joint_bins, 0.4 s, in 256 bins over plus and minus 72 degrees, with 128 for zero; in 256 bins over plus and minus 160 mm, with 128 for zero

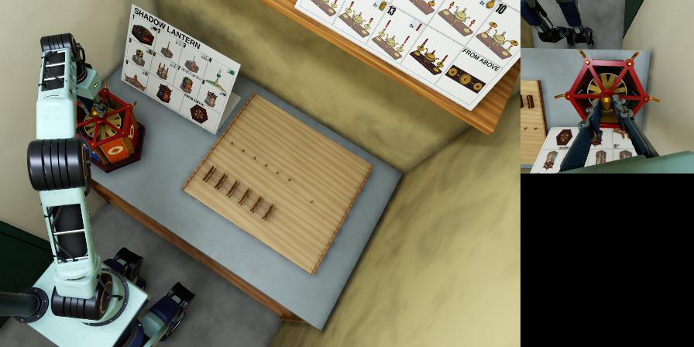R joints -26 32 21 83 -12 68 -148, 446 349 239, -1 0 -100, -28 96 0, 26. Torso joints 379. Base. Camera 156 -275 1321, 34 9 -93, 53 -84 12

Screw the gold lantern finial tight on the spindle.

116 127 112 128 137 128 209 0 128 128 128 128
